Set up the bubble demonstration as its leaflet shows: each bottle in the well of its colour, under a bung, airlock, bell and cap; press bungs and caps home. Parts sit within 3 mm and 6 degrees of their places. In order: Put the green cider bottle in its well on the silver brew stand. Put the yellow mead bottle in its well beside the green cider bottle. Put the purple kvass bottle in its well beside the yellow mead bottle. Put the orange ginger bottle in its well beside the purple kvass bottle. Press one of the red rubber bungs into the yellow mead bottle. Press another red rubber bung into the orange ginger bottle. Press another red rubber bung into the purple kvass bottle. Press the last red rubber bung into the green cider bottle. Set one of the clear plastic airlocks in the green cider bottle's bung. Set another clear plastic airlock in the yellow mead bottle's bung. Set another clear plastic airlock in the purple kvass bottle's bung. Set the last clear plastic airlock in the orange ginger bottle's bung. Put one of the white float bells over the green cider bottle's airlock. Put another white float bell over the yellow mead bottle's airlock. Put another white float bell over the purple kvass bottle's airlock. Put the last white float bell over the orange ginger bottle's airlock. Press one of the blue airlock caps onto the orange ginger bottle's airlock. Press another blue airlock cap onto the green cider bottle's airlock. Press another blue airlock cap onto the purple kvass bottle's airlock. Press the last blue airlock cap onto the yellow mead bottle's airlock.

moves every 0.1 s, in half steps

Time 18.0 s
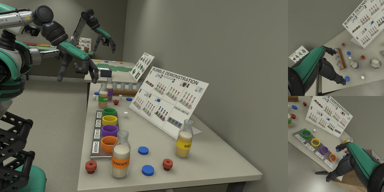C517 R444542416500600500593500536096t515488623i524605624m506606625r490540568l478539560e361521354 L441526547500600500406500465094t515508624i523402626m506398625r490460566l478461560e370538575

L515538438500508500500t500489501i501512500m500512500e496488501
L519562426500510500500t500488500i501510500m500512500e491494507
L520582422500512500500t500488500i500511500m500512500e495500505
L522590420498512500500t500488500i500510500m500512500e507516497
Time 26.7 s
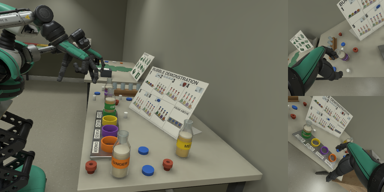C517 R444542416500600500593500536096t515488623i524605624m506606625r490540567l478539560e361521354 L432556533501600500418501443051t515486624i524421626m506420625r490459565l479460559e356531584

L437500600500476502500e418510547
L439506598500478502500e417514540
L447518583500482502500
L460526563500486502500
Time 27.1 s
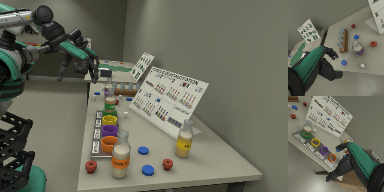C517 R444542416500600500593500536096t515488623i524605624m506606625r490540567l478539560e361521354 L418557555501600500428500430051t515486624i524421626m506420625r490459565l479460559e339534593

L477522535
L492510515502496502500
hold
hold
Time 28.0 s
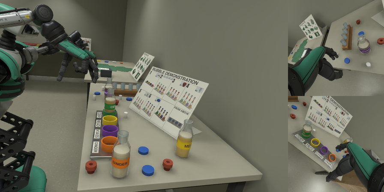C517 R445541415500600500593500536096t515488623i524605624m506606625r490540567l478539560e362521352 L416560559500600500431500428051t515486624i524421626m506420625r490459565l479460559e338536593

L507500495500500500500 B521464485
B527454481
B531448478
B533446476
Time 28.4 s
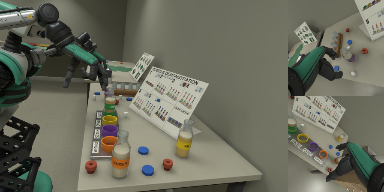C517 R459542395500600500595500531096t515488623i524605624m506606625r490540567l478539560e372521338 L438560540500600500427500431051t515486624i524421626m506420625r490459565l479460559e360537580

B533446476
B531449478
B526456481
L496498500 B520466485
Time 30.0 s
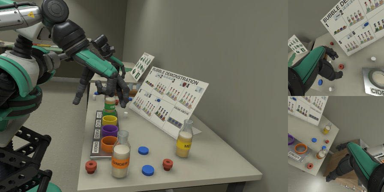C517 R476542365500600500597500524096t515488623i524605624m506606625r490540567l478539560e385521315 L467560512500600500422500437051t515486624i524421626m506420625r490459565l479460559e392537557

E510509
E533529
E559553
E574566
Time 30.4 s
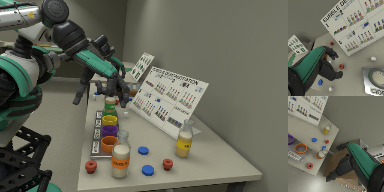C517 R476542365500600500597500524096t515488623i524605624m506606625r490540567l478539560e385521315 L467560512500600500422500437051t515486624i524421626m506420625r490459565l479460559e392537557

E565559
hold
hold
hold
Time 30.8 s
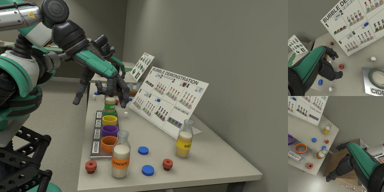C517 R476542365500600500597500524096t515488623i524605624m506606625r490540567l478539560e385521315 L467560512500600500422500437051t515486624i524421626m506420625r490459565l479460559e392537557

hold
hold
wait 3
R503498497503500499500
R512496491505502498500e511516493
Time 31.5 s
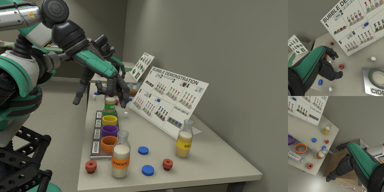C517 R477542365500600501597500523096t515488623i524605624m506606625r490540567l478539560e385522315 L467560512500600500422500437051t515486624i524421626m506420625r490459565l479460559e392537557

R520494484510504497500e521530488
R531496479513504498500e533542484
R541498479516504497500e544552484
R552500480518504498500e556558486
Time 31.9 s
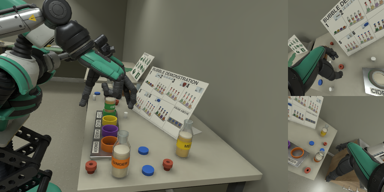C517 R481541362502600508598497521096t515488623i524605624m506606625r490540567l478539560e391530312 L467560512500600500422500437051t515486624i524421626m506420625r490459565l479460559e392536557

R558504484520502498500e567562492
R568508494519502500500e579562498
R576512507515500501500e593560507
R581512524511500504500
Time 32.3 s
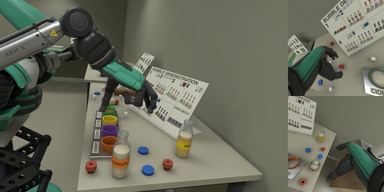C517 R496542360502597523598493519096t515488623i524605624m506606625r490540567l478539560e407542311 L467560512500600500422500437051t515486624i524421626m506420625r490459565l479460559e392536557

R583512542506498506500e608538531
R582506556501496504500e607522544
R577500571495494502500e605506556
R570494580490496503500e595490561
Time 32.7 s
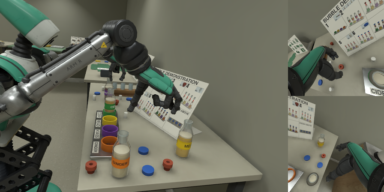C517 R513544370498597524598497522096t515488623i524605624m506606625r490540567l478539560e429547319 L467560512500600500422500437051t515486624i524421626m506420625r490459565l479460559e392536557

R561486585487496502500e585478566
R551478584482498498500e574470568
R540472580480498497500e561464568
R528468571480500495500e550462564
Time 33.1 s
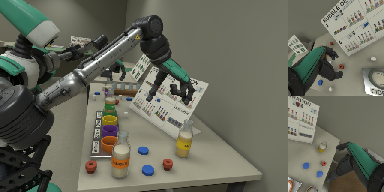C517 R524540387496599513597501524096t515488623i524605624m506606625r490540567l478539560e446541333 L467560512500600500422500437051t515486624i524421626m506420625r490459565l479460559e392536557

R521470560481500493500e536462555
R515474548485500495500e526470545
R510478533489500496500e516474533
R506488519492502497500
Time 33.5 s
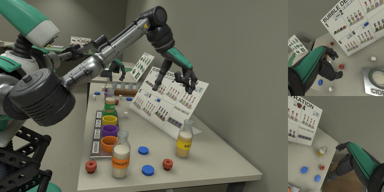C517 R528535397498600502597501524096t515488623i524605624m506606625r490540567l478539560e452535343 L467560512500600500422500437051t515486624i524421626m506420625r490459565l479460559e392537557

R503490510
R499500502
hold
hold
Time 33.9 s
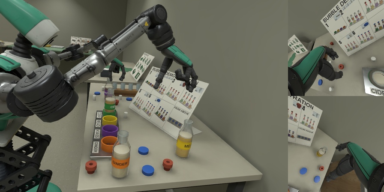C517 R529534398499600500597501523096t515488623i524605624m506606625r490540567l478539560e453534345 L467560512500600500422500437051t515486624i524421626m506420625r490459565l479460559e392536557

R519508513t500501500i500497501m500499500
R541522527t500506501i500490501m500493500
R558548539498500499500t500511501i500486501m500488500
R564572541t500515501i500488500m500488500
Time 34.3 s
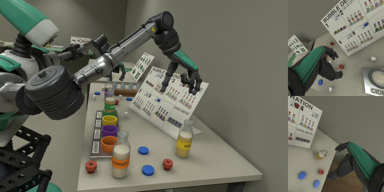C517 R536539402499600500597501523088t515494624i524595626m506599625r490540567l478539560e456535350 L467560512500600500422500437051t515486624i524421626m506420625r490459565l479460559e392536557

R566586540t500513500i500490500m500488500
R565590538501500498500t500512500i500489500m500488500
R552586533t500506500i500496500m500488500e513526528
R536576525t500505500i500496500m500495500
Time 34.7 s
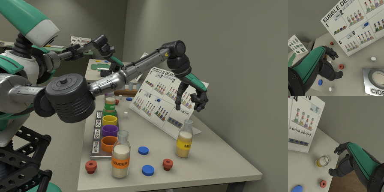C517 R548557410499600500597501524058t515510624i524582626m506583625r490540567l478539560e460540358 L467560512500600500422500437051t515486624i524421626m506420625r490459565l479460559e392536557

R519546513t500504500i500497500m500496500
R506518506t500504500
Rt500507499i500497499m500495499r500501499l501500499
Rt500501500i500499500m501500500l501500500
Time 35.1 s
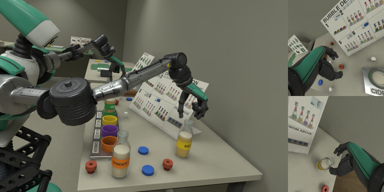C517 R551563412500600500597500523049t515515624i524579625m506578625r490540566l479539559e461542359 L467560512500600500422500437051t515486624i524421626m506420625r490459565l479460559e392537557

hold
hold
R502516501
R503532499t500503500i500497500m500497500
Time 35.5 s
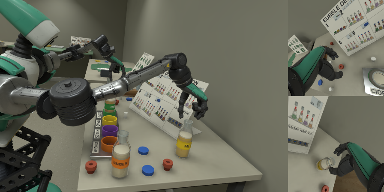C517 R551564412500600500597500523050t515514624i524579626m507580625r490541566l479539560e461543359 L467560512500600500422500437051t515486624i524421626m506420625r490459565l479460559e392537557

R503540499t500505500i500495500m500495500
R500536500i500494500m500495500
R498524499t500504500i500494500m500495500
R498512499t500504500i500494500m500495500
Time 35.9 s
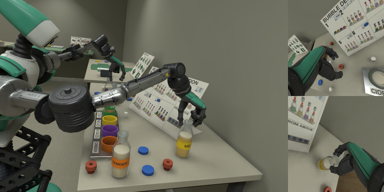C517 R551571412500600500597500523039t515519624i524572626m507574625r490541566l479539560e461546358 L467560512500600500422500437051t515486624i524421626m506420625r490459565l479460559e392537557

Rt500504500i500494500m500495500
Rt500504500i500494500m500495500
Rt500504500i500494500m500495500
Rt500499500i500499500m500495500
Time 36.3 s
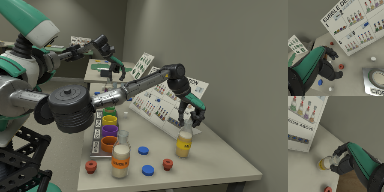C517 R551572412500600500597500523030t515523625i524567626m507568625r490541566l479539560e461546358 L467560512500600500422500437051t515486624i524421626m506420625r490459565l479460559e392537557

Rt500502500i500497499m500499500
Rt501517496i499490497m499494497r500500499l500500499
Rt503532490i498484495m499488495r500500497l500500497
R500498500t504540483i497479492m499483492
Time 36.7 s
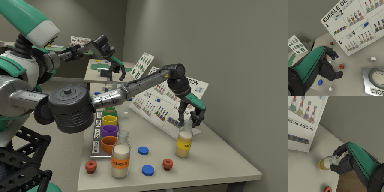C517 R551572412500600500597500523026t515524624i524566626m506566625r490541564l479539558e461546358 L467560512500600500422500437051t515486624i524421626m506420625r490459565l479460559e392537557

R501490498t504538484m499483492r500500497l501500497
R499478497t504538484i496478492m499481492r500500497
R499466497t505538484l500500498
R498462499r500500497l500500498
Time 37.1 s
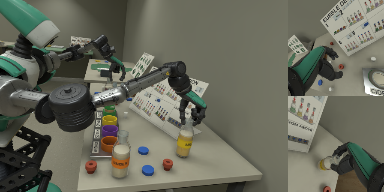C517 R551569411500600500597500523025t515525624i524565626m505566625r491540561l479540555e461545358 L467560512500600500422500437051t515486624i524421626m506420625r490459565l479460559e392537557

R498472499
Rr500501497l500501498
hold
hold
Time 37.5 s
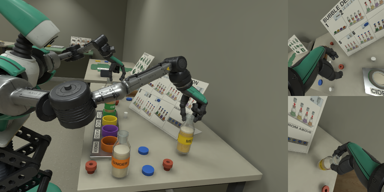C517 R551566411500600500597500523025t515525624i524565626m505566625r491541558l479540553e461544359 L467560512500600500422500437051t515486624i524421626m506420625r490459565l479460559e392537557

R474478514500496500500r499501499l500501499
R445464530500492500500
R419462544500490500500e487490470
R406476550500490500500r500501499l500501499e487494470
